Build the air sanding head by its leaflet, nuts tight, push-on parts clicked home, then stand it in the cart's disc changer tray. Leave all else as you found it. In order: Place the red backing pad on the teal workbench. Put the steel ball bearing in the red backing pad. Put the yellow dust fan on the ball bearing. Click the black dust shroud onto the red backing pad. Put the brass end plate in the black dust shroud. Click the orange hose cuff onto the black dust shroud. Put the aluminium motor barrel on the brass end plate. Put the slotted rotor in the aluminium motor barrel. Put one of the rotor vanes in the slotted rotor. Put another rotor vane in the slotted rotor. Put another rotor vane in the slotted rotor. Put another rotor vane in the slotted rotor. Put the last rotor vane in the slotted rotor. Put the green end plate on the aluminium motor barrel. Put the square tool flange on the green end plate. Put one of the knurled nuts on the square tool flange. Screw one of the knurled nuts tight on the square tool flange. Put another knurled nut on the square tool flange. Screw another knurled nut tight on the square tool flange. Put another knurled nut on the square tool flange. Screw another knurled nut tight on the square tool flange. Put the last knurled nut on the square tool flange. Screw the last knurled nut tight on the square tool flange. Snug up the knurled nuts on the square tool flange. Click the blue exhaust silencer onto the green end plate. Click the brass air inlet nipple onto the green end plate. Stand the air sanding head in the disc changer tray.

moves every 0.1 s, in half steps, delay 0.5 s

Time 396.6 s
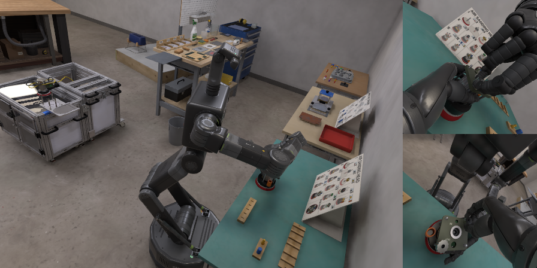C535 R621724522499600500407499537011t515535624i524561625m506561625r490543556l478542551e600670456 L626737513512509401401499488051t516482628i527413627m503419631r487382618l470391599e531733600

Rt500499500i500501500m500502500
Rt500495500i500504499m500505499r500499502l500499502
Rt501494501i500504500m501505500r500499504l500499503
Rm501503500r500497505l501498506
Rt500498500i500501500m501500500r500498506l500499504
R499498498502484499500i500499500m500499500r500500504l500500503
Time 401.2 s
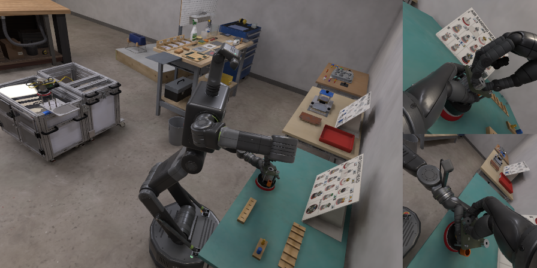C535 R620725521500600500546500589012t514532623i524562625m506558623r490541564l479539558e592635436 L626737513512509401401499488051t516482628i527413627m503419631r487382618l470391599e531734600

R499500503500608500500
R499500503500614500500t506518494r500501497l500501498
R499500503499616498500i498490497m500495498
R501500504499618498500e538524605
R501500504497616499500r500501499l500501499e532504609
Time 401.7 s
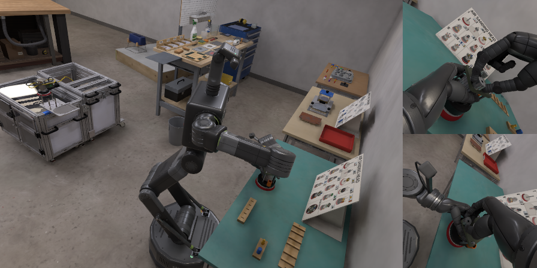C535 R620724521500600500579500561012t512533623i524561625m506559624r490540560l479540554e592647432 L626737513512509401401499488051t516482628i527413627m503419631r487382618l470391599e531733600

R502498503497614499500e522508602
R502500503499618498500t507518494i499491497r499501499l500501499
R502500503500618500500r499501499e506524576
R503500501500614500500t508517495i499492497m500495498e505494567
R503500501500616500500t508516495e504480555
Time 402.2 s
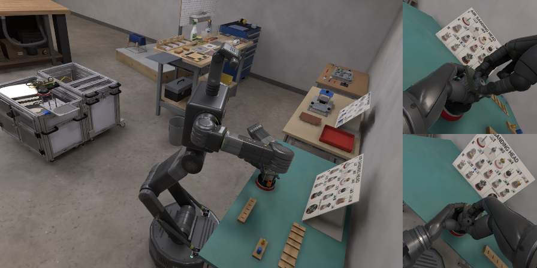C535 R620725522500600501593500463013t512532623i523561625m506558624r491541557l478541552e600659451 L626737513512509401401499488051t516482628i527413627m503419631r487382618l470391599e532733600

R504498499500616500500e502490538
R506498498500616500500e500506522
R506498498500616500500t507517495i498489497m500494498
R505500497500616500500
R504500495500618500500t503517495m500492497
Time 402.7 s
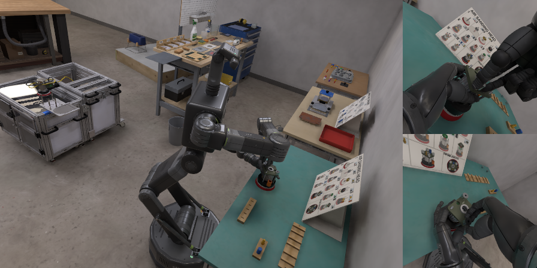C535 R620725522500600500514500401013t512532623i524561625m506559624r490543556l478542551e604662472 L626737513512509401401499488051t515482628i527413627m503419631r487382618l470391599e531733600

R504502495500616500500t502514495
R503502493500616500500t502513496i498490497m500493497
R503502493500618500500t503511496
R500502493500608500500t504509498i499493498m500494498
R500502493500570500500t504507498i499495498m500495498
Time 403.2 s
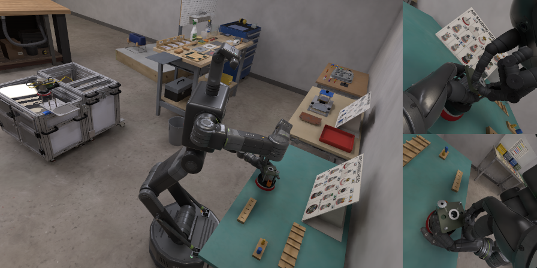C535 R620724523500600500421500439010t515535623i524562625m506559624r490543556l477542551e604664476 L626737513512509401401499488050t515482628i527413627m503419631r487382618l470391599e531734600

R501500494500528500500t505506499i499495499
R499502496t505505499i499496499m500496499
Rt505504499m500497499
Rt504503499i499497499m500498499
Rt500501500i500499500m500499500
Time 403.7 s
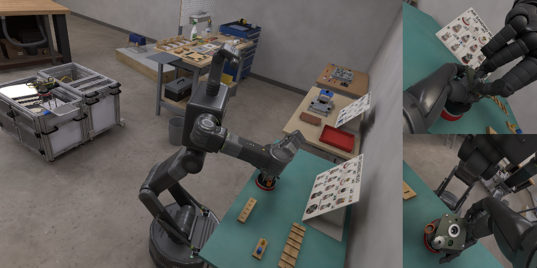C535 R620725522500600500406500533009t512535623i524560625m506559625r490543556l478542551e601670459 L626737513512509401401499488051t515482628i527413627m503419631r487382618l470391599e531734600

Rt499500500i500501500m500501500
Rt500499500i500502500m500502500
Rt501499500i500502500m500502500
R499500496t501498500i500502500m500502500
Rt501495500i500505500m500505500r500499502l500499501
Rt503494500m500506500
Rt503496501m500505500r500499505l501498505
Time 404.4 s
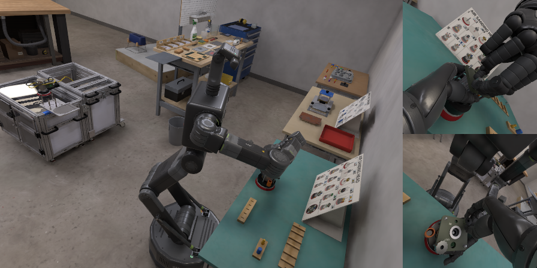C535 R620725522500600500407500538013t511533624i524562626m506560625r490543556l478542551e600670455 L626737513512509401401499488051t515482628i527413627m503419631r487382618l470391599e531734600

Rt502499500i500500499m500502500r500499504l501499503
R499498498502492499500t501500500r500499507l501499505
R497500499502454499500l500499504
R494500499500412500500r500499504l500499504
R496500501500388500500r500500502
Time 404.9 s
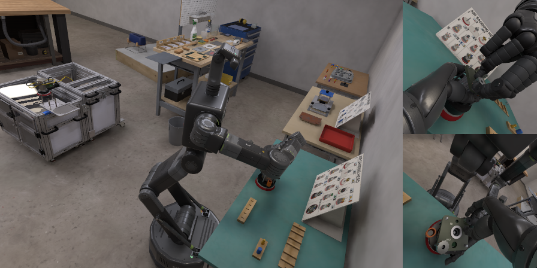C535 R620725522500600500407500538026t513527624i524568626m506567625r490542557l478541552e600670455 L626737513512509401401499488051t515482628i527413627m503419631r487382618l470391599e531733600

R498498501500384500500r500500501
R498498501497384499500
R499496498497384499500
R499496498500384500500
R499498498500384500500
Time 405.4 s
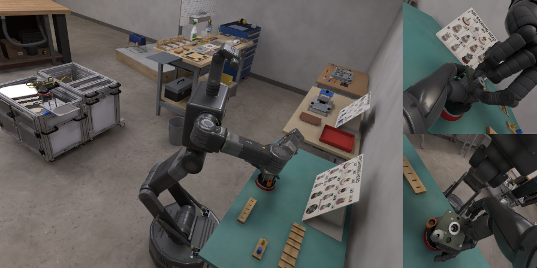C535 R620725522500600500400500497026t515526624i524567625m506568625r490540565l478539559e602669462 L626737513512509401401499488051t515482628i527413627m503419631r487382618l470391599e531733600

R499500498499386498500e502478499
R498498497499386498500e501496480
R498498497500388500500e499510460
R497500499498386501500e496520449
R499498498500388500500i500501501e492520440
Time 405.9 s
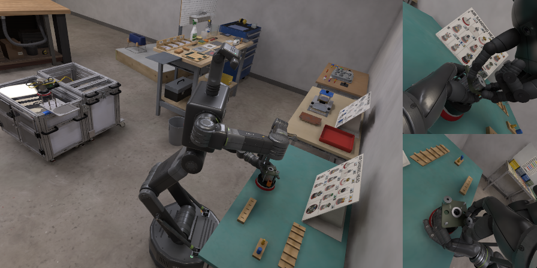C535 R620725522500600501454500411026t515526624i524567625m506568625r490540566l478539560e604662476 L626737513512509401401499488051t515482628i527413627m503419631r487382618l470391599e531734600

R499498498500388500500e490498426
R499498498500386500500
R498498497500386500500
R499498496500384500500m501500500
R499498496502386499500
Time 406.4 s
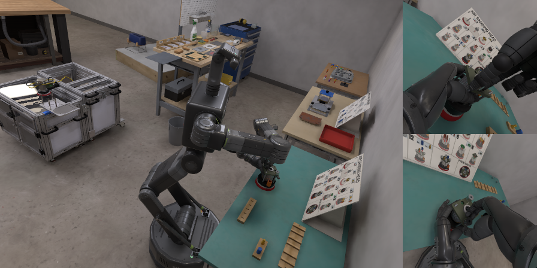C535 R620725522500600500555500416026t515526624i524567625m506568625r490540566l478539560e604662469 L626737513512509401401499488050t515482628i527413627m503420631r487382618l470391599e531734600

R499498496503386501500
R501498497501388502500
R501498497501402502500
R502498499503418501500
R502498499503428501500
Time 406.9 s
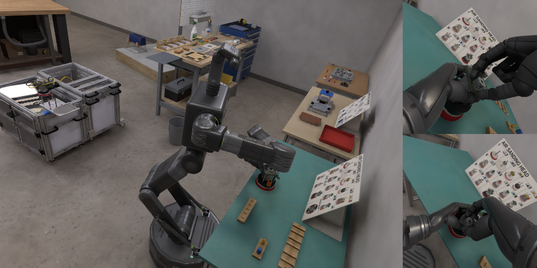C535 R619725522500600499600500506026t515526624i524568626m506567625r490540566l478539560e599655447 L626737513512509401401499488051t515482628i527413627m503419631r487382618l470391599e531733600

R504496499503456501500
hold
R502498499501498502500e501488509
Re501492504
hold
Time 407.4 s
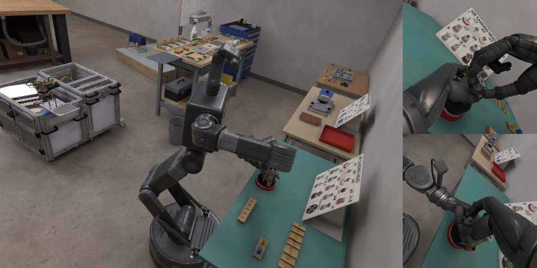C535 R619725522500600499557500582026t515526624i524568626m507567625r490540566l478539560e592642433 L626737513512509401401499488051t515482628i527413627m503419631r487382618l470391599e531733600

Rt500501500i500497499m500498500
Rt500504500i500494499m500496500
Ri500495500m500496500
Rt500504500i500496500m500496500
Rt500503500i500497500m499500500
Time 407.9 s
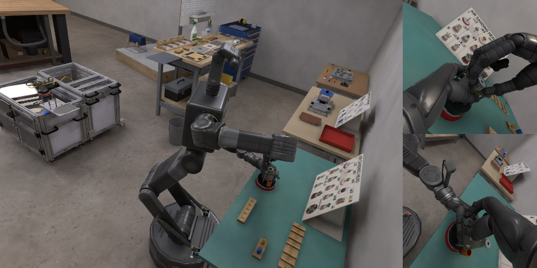C535 R619725522500600500546500589026t515526624i524568626m507567625r490540566l478539560e592634436 L626737513512509401401499488051t515482628i527413627m503419631r487382618l470391599e531733600

Rt500501500i499500500m499500500
Rt501511497i499495499m499494498r500500499l501501499
Rt503523491i498489496m500488495r500500497l501500497
R500500500500504500500t502521492l501500497
R498500501500530500500t502520493i498489496r500500497l501500497
R500498500498562501500t502519493m499490496r500500497l501501497
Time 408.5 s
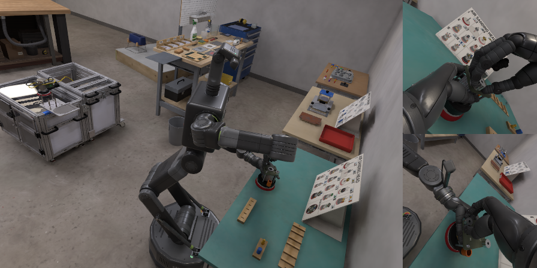C535 R619725522500600500546500589018t515531624i524562625m506564625r490540566l478539560e592634436 L626737513512509401401499488051t515482628i527413627m503419631r487382618l470391599e531733600

R502496499500584500500t503521493m499489496
R502498499499598498500t504522491i498489496r500500497l500500498
R502498499499604498500l500500498
R502498499499610498500t503521493r500501497l500500498
R503498501499610498500t502520493i498490497m500490496l500501498
R502498499499608498500t502519493i498491497m500491496r500501498
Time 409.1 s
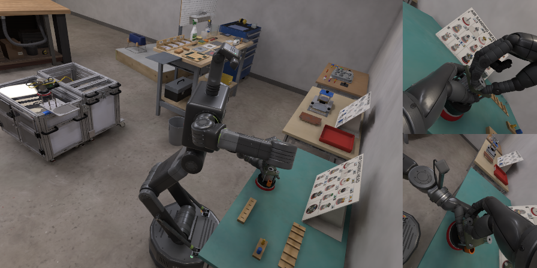C535 R619725522499600500564501577013t514533624i524560625m506562625r490540562l479539555e592642433 L626737513512509401401499488051t515482628i527413627m503419631r487382618l470391599e531733600

R502498499498608501500t502518494i498492498m500493497r500501498l500501499e525532592
R502498499498608501500t503516495i498493498l500501499e519514591
R501498497498608501500t503515495i499494498m499494497r499501499e510530578
R499500498498610501500i499493498m499493498r499502499e506524569
R499500498498608501500t502513496m500494498e506490561
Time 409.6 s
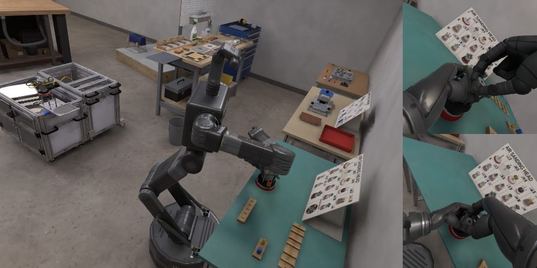C535 R620725522500600500600500493013t515532624i524559625m506561625r490541558l479540552e599656447 L626737513512509401401499488051t515482628i527413627m503419631r487382618l470391599e531733600

R499498498498608501500e505474553
R499500498500610500500e502482538
R499500498500608500500t502513496e499498520
R499500498500608500500t502512497i498493498
R501500497502606499500
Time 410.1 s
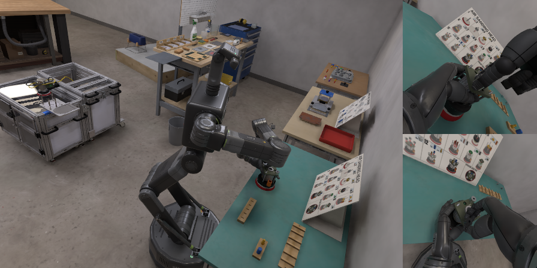C535 R620725522500600500549500413012t515533624i524559625m506561625r490543556l478541551e603664468 L626737513512509401401499488050t515482628i527413627m503420631r487382618l470391599e531733600

R501500497502606499500i498493498m499494498
R499500498502608499500t502511497i499494498
R499500498500608500500t502510497
R499500498501606502500t502509498m500495498
R500500500503590501500i498495498
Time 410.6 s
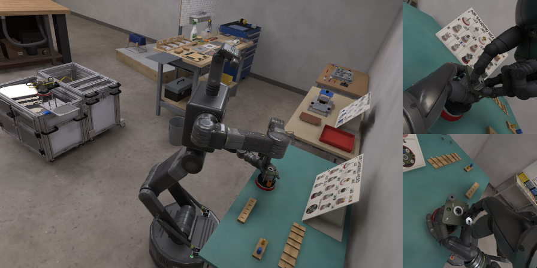C535 R620725522500600499453499412014t515532624i524560626m506562625r489543556l478541551e604662477 L626737513512509401401499488051t515482628i527413627m503419631r487382618l470391599e531734600

R499500498502550499500
R500500500500516500500
R500500500500502500500
Rt501509497
Ri499494498
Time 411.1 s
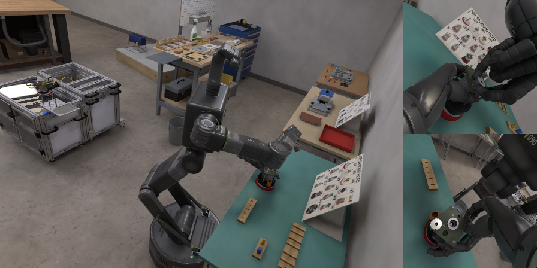C535 R620725522500600500400500490014t515532624i525560626m506561625r489543556l478541551e602669466 L626737513512509401401499488051t515483628i527413627m503419631r487382618l470391599e531734600

Rt500505499i499496499m500497499
Rt500501500i500499500m500499500
Rt500499500i500501500m500501500
Rt500499500i500502500m500502500
Rt500498500i500502500m500502500
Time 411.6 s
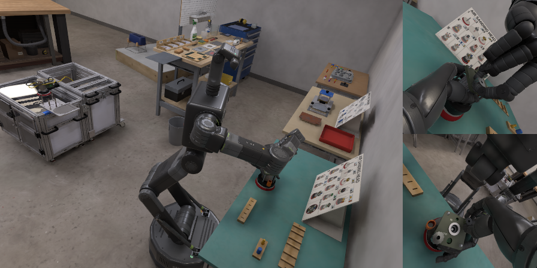C535 R620725522500600500401500513015t516532624i524561625m506561625r489543556l478541551e601670461 L626737513512509401401499488051t515483628i527413627m503419631r487382618l470391599e531734600

Rt500497500i500502500m500503500
Rt500496500i499505500m500504500r500498502l500499501
Ri499504500r500499504l500499503
Rr500498507l501498506
Rl500500504
R499498498500484500500r500500504l500500502
R499500498500446500500r500500502l500500502
R500500500500412500500r500500502
R500498500499396498500
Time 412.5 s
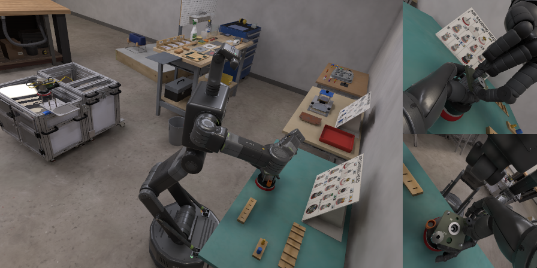C535 R620725522500600500401500513026t515527624i524567626m506567626r490542557l478541552e601670461 L626737513512509401401499488051t515483628i527413627m503419631r487382618l470391599e531734600

R500496500499396498500r500500502l500500502
R497496499500394500500r500499501
R497498499500396500500l501500501
R498498497499396498500
R499498498500398500500e502476499
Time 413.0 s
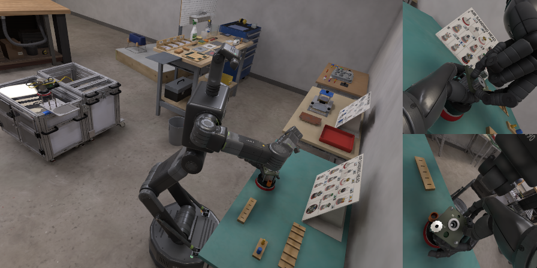C535 R620725522500600501402500478027t515526624i523568626m506567626r490541564l478540557e603668469 L626737513512509401401499488051t515483628i527413627m503419631r487382618l470391599e531734600

R499498498498396501500e501490487
R497498499500396500500e500500476
R496500498500398500500e498510455
R501498497500396500500e495520443
R501498497500398500500e496482445
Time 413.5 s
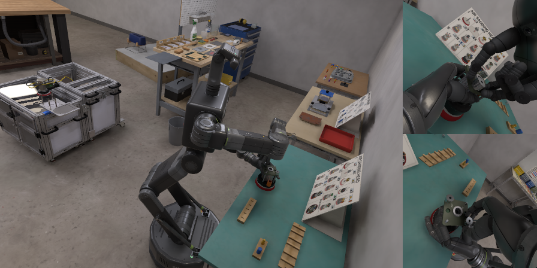C535 R620725522500600500462500408027t515526624i523568626m506567626r490540566l479540559e604662476 L626737513512509401401499488051t515483628i527413627m503419631r487382618l470391599e531734600

R499498498502396499500i501500500
R498498497500398500500
R497498495500412500500e484476431
R499498496500454500500m501502500
hold
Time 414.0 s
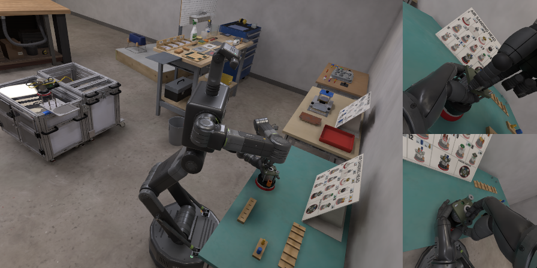C535 R620725522499600500554500416026t515526624i523567626m506567626r490540566l479540559e603662468 L626737513512509401401499488051t515483628i527413627m503419631r487382618l470391599e531733600

R500500500502498499500
hold
hold
Rt500505500i499494500m500497501
Rm500496501
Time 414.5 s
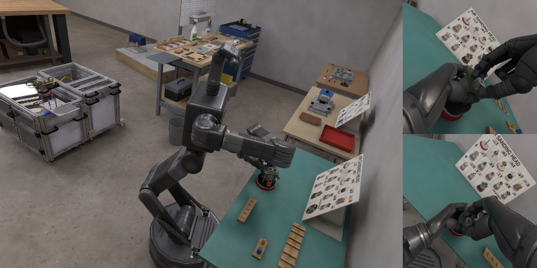C535 R619725522500600499598500478026t515526624i524567626m506566625r490540566l479540559e601654452 L626737513512509401401499488051t515483628i527413627m503419631r487382618l470391599e531733600

Rt500505500i500494500m500495500
Rt500503499i500497499m500498499
Rt501514496i499492497m499494497r500500498l500500499
Rt502521493i498490496m499491496r500500497l500500497
R501498497500516500500t502519493
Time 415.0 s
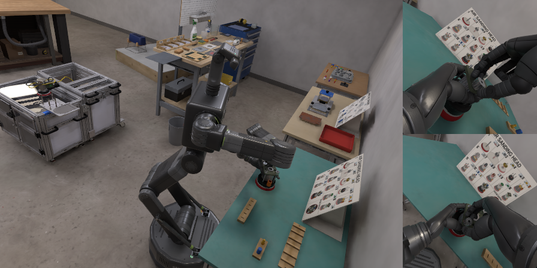C535 R620725522501600500598499479024t515527624i524566626m507566625r490540566l479540559e601654452 L626737513512509401401499488051t515483628i527413627m503419631r487382618l470391599e531733600

R502500499501556502500t502519493i498490497m500491497r500500497l501500498
R500500500501590502500r500500497l501501498
R500500500500604500500t502520493i498490497l501501498
R500500500498606501500t502521492i498489496m499490496r500501497l500500498
R499500498498604501500l500500498e504522558
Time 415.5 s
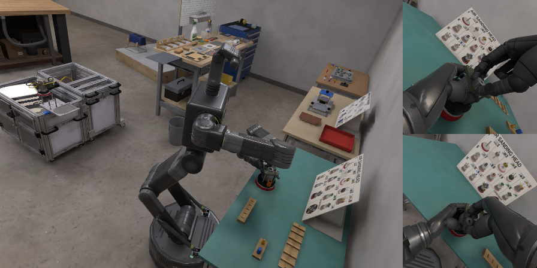C535 R619725522500600500598500478014t515532624i524560625m506562625r490540563l479540557e601654452 L626737513512509401401499488051t515483628i527413627m503419631r487382618l470391599e531733600

R499500498500588500500t503520493i498490497m499490496r500501497l500500498e504494548
R499500498500548500500t503518494i498491497m500491496l500501498
R499500498500516500500
Rt504516495m500492497r500501499l500501499
Rl500501499
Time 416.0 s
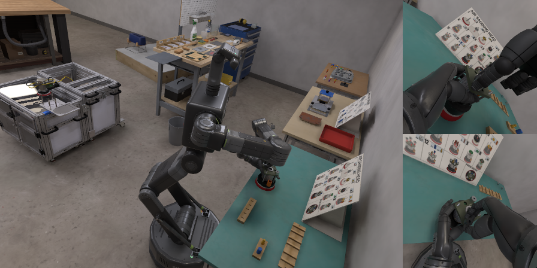C535 R620725522500600500549501413013t514533624i524560625m506562625r490540559l479540554e603663466 L626737513512509401401499488051t515483628i527413627m503419631r487382618l470391599e531733600

R499500498500514500500t504515495i499492497r500501499e500494507
R499500498500554500500r500501499e501490519
R499500498502590499500i498492497m500493497e500494522
R499498498502604499500t502514496i498492498m500494498e499504513
R499496498501588502500i498493498
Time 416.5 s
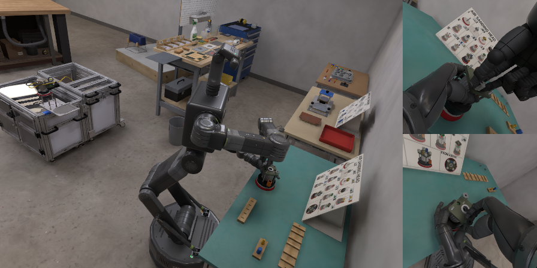C535 R620725522500600500520500402014t514532624i524560625m506562625r490542557l478542552e604662473 L626737513512509401401499488051t515483628i527413627m503419631r487382618l470391599e531734599

R499498498501550502500
Rt501510497i498493498m501495498
Rt500508497i499494498m501496498
R497498499500498500500t500507498i499495498m501497498
R497498499500514500500t500505499m500497499
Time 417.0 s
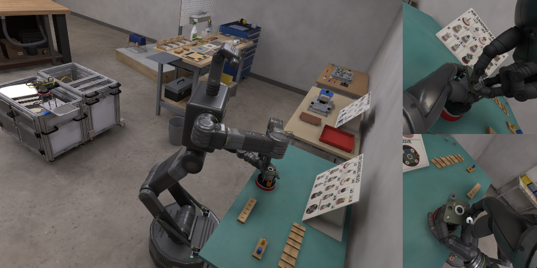C535 R620725522501600500458500409009t516536623i524559625m505560625r490543556l478542551e604661477 L626737513512509401401499488049t515481628i527413627m503421630r487382618l470391599e531733599

R499500498502552499500t500506498
R499500498502586499500t500509497m500495498
R499500498500602500500
R497500499500590500500t501511497i497493498m500493498
R497498499502548499500t502513496i497491497m500492497
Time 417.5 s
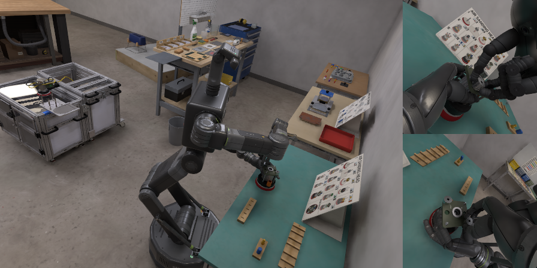C535 R620725522500600500445500417013t516533624i525560625m506562625r490543556l478542551e604663477 L626737513512509401401499488051t515483628i527414627m503419631r487382618l470391599e531733600

R498498501502514499500t503514496
Rm500493497
Rt503514496i498491497
R498500501500512500500t503513496m500494497
R500500500500544500500i498492497
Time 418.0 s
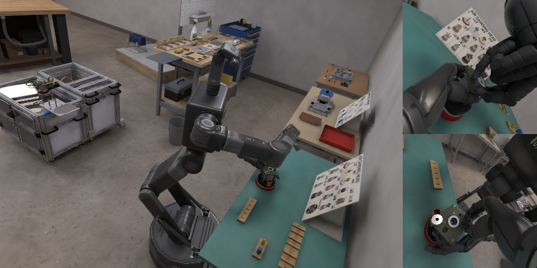C535 R620725522500600499403500475014t514532624i524560625m506562625r490543556l478542551e603668470 L626737513512509401401499488051t515483628i527414627m503420631r487382618l470391599e531733600

R500500500502572499500m499495498
R499498498502584499500i498491497m499494498
R499498498502572499500t502515496i498490497r499501500
R500500500502540499500t502519494i498490497m500492497l501500500 Lt502465495
Lt501465495
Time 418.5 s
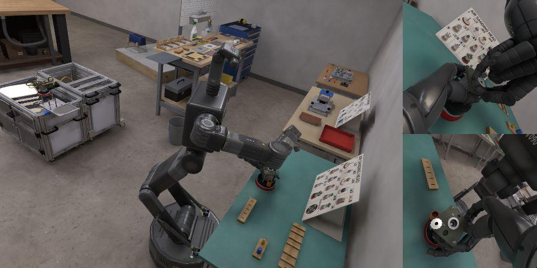C535 R620725522500600499401500484014t515532624i524560625m507561625r490543556l478542551e603668468 L626737513512509401401499488051t515483628i527414627m503419631r487382618l470391599e531733600

R500500500500502500500t501502500i499499500m501500500r500497510l501497508 Lt501470496
Rt501507498i499496499m500498499r500497508l501497507
Rt502513496i498493497m500495498r500499503l501499503
Rt501509498i499495499m500496499r500500498 Lt501468495
Rt500501500i500499500m500499500r500500498l500500498
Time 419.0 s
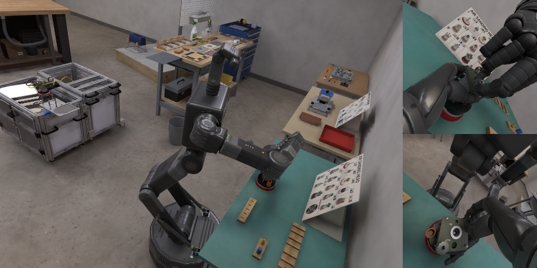C535 R620725522500600500408500538013t514533624i524560625m506561625r490543556l478542551e600671455 L626737513512509401401499488050t515483628i527414627m503421630r487382618l470391599e532733601

Rt500499500i500501500m500501500r500500498l500500498
Rt500498500i500502500m500502500
Rt500498500i500502500m500503500
Rt500497500i500503500m500503500
Rt501496500i499506500m500504500r500500502l500500502
Rt501497500i499504500l500500503
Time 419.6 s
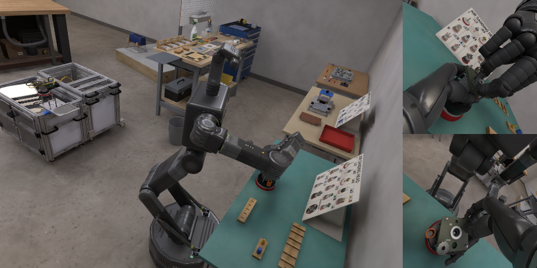C535 R620725522500600500408500539015t514531624i524561626m506562625r490540562l478540556e600671455 L626737513512508401401499488052t515483628i527414627m503420631r487382618l470391599e531733600

Rt501499500r500499503l501499504
Rr500500502
R499498498500482500500r500500502
R499498498500440500500r500500502l500500501
R498500501500404500500r500500502e519470577
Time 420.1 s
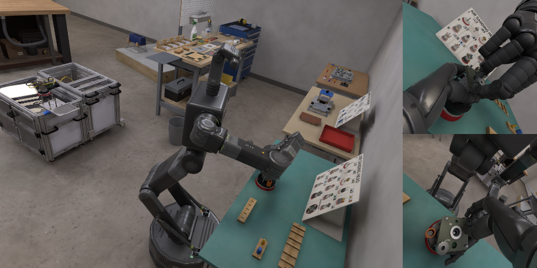C535 R620725522500600500408500539024t514527625i524566626m506566625r490541560l478540555e600671455 L626737513512509401401499488052t515483628i527414627m503420631r487382618l470391599e531733600

R498498501500388500500
R500498500500386500500
R499498498500388500500
R499498498499386498500
R499498498499386498500
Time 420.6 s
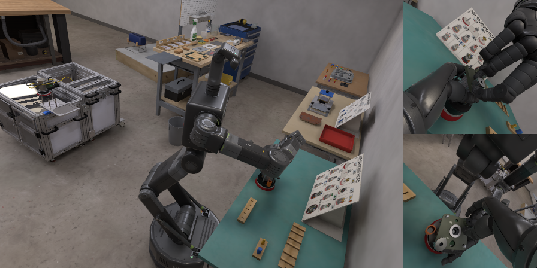C535 R620725522500600500402500521027t515526625i524568626m506567625r490540564l479539559e601671459 L626737513512509401401499488051t515483628i527414627m503420631r487382618l470391599e531733600

R496500498498386501500 Lt501469495i498519500
R498498497498388501500e500492490
R499498498500388500500e499506474 Lt501466495
R499500498500390500500e498516458 Lt501470496
R499500498502388499500e495518447 Lt501465495
